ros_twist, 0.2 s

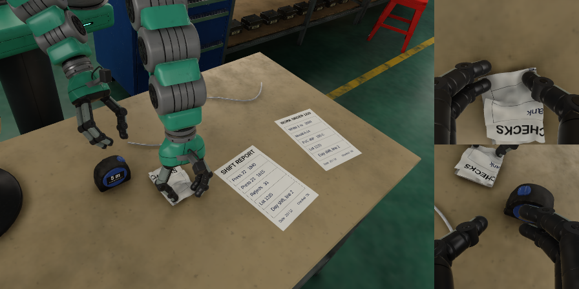R 633 -82 72, 75 -7 -65, 13 -96 26, 34, tips 0 -30 146, 12 21 147, -12 21 147. L 821 -37 19, 22 -3 -97, -35 -94 -5, 34, tips 0 26 145, 12 -25 147, -12 -25 147. Camera 1099 -372 602, -39 60 -70, 74 66 14

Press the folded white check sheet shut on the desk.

right_twist: {linear: {x: 0.016, y: 0.046, z: 0.003}, angular: {x: -0.40, y: -0.03, z: 0.47}}
right_gripper: {position: 0.017}
right_thumb: {thumb_x: 0.000, thumb_y: 0.038, thumb_z: 0.000}
right_index: {index_x: 0.000, index_y: -0.013, index_z: 0.000}
right_middle: {middle_x: 0.000, middle_y: -0.005, middle_z: 0.000}
left_twist: {linear: {x: 0.000, y: 0.000, z: 0.000}, angular: {x: 0.00, y: 0.00, z: 0.00}}
left_gripper: {position: 0.041}
left_thumb: {thumb_x: 0.000, thumb_y: 0.000, thumb_z: 0.000}
left_index: {index_x: 0.000, index_y: 0.000, index_z: 0.000}
left_middle: {middle_x: 0.000, middle_y: 0.000, middle_z: 0.000}
